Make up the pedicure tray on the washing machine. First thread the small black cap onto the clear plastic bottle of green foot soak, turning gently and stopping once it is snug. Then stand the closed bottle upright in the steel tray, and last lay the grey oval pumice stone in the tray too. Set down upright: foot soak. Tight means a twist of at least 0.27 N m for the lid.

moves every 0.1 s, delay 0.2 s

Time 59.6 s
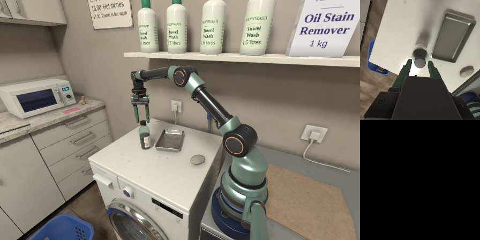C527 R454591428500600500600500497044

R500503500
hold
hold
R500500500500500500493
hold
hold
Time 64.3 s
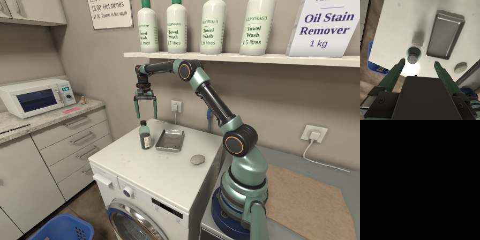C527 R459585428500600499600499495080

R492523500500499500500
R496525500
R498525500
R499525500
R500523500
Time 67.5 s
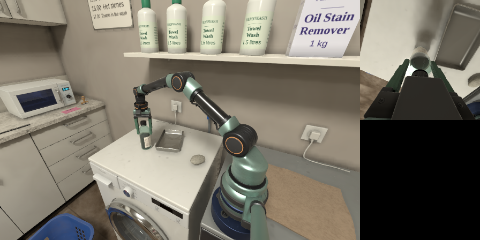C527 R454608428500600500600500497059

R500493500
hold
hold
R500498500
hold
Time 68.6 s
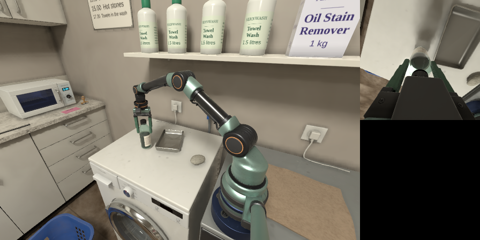C527 R454606428500600500600500497059

R504488502
R506486503500501500500
R510487505500503500500
R514489507500504500500
R516491509500504500500
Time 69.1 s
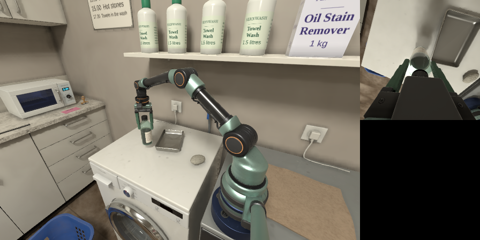C527 R457600429500600500600500496059

R518494510500504500500
R518496510500504500500
R518497510500504500500
R518497510500504500500
R519498510500504500500
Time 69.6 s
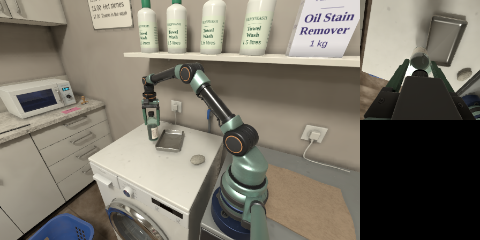C527 R466597434500600500599500488059

R518499509500503500500
R518500509500503500500
R518499510500503500500
R518499510
R518500511500502500500
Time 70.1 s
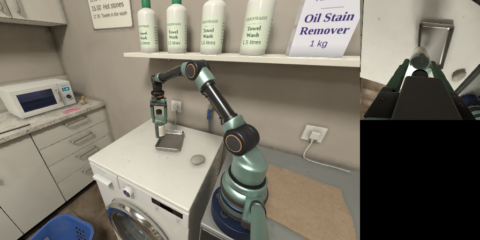C527 R476597439500600500598500482059

R517500512500502500500
R516500513
R515502514500501500500
R513506514
R511509513
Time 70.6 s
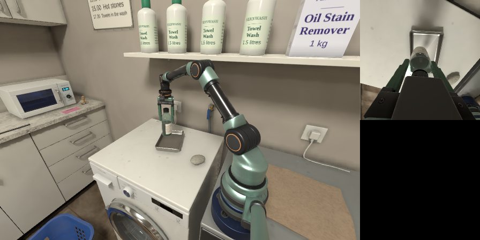C527 R485597445500600500598500479059

R508512510
R505513507
R502512503500501500500
R501509502
R501507501
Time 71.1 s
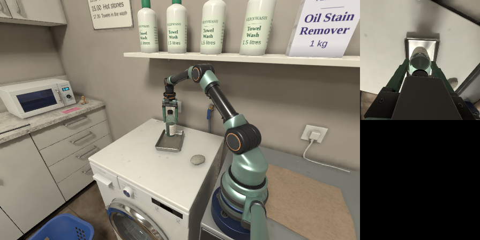C527 R490603451500600500598500478059

R500505500
R500502500
hold
hold
R500500500
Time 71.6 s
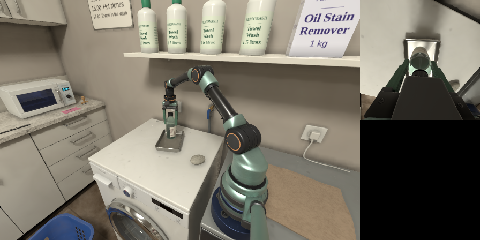C527 R490606451500600500597500478059

R500501500
R500502500
R500502500
R500502500
R500502500
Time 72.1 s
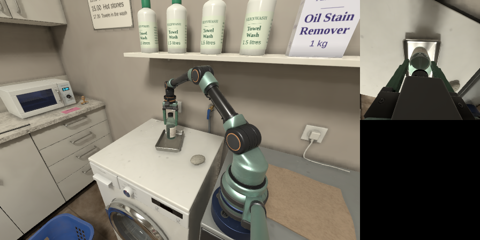C527 R490607451500600500597500478059

R500502500
R500502500
R500499500
hold
hold
hold
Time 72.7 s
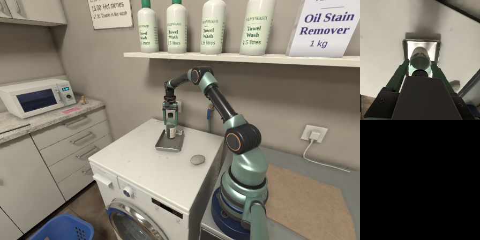C527 R490607451500600500597500478059

hold
hold
R500500500
hold
hold
hold
hold
R500501500500500500521
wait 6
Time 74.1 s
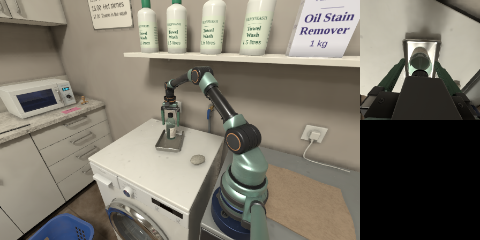C527 R490608451500600500597500478080

hold
R499500496
R499499491
R498498485
R497497481
R496497476
R495497472
R498497467500502500500
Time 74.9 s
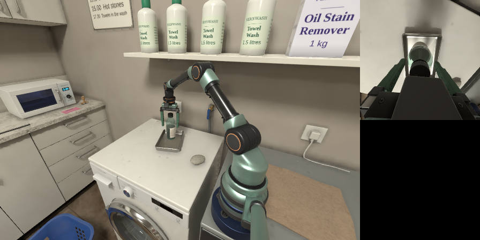C527 R489607445500600500597500478080

R502498464500505500500
R511500464499508500500
R519502466499511499500
R524503469499513500500
R527504471500513500500
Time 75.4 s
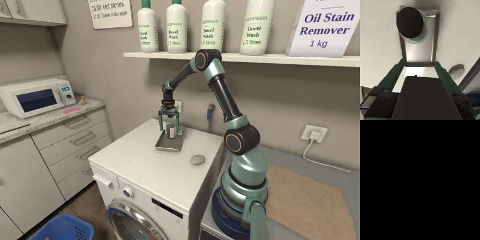C527 R489606428500600500596501471080

R529504473500514500500
R530504474499515500500
R530505476499516499500
R530508477499517500500
R530510478499517500500
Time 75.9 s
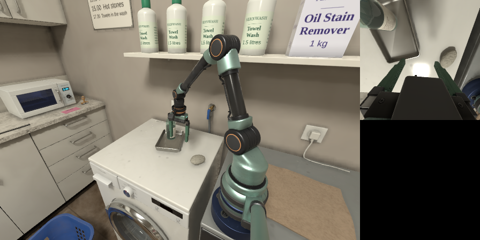C527 R504608412499600501585501448080

R530512479499517500500
R526512483499515500500
R522512486500513500500
R518510489500511500500
R514509491499509500500
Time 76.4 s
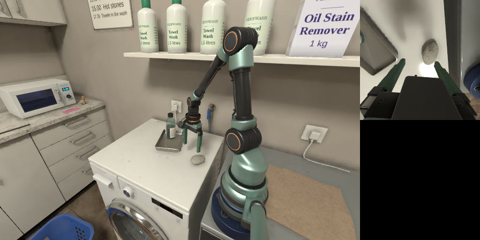C527 R519613401500600500566500424080

R510507494499507500500
R507505496500505500500
R504502498
hold
hold
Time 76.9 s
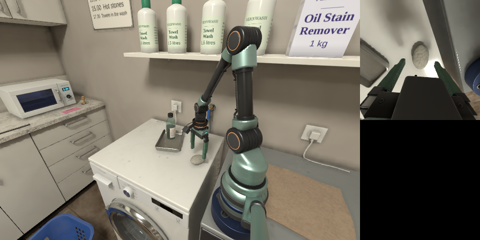C527 R526618397500600500553500415080

R499504500500499500500
R499509499500498500500
R500514499500498500500
R500517499500498500500
R500519499
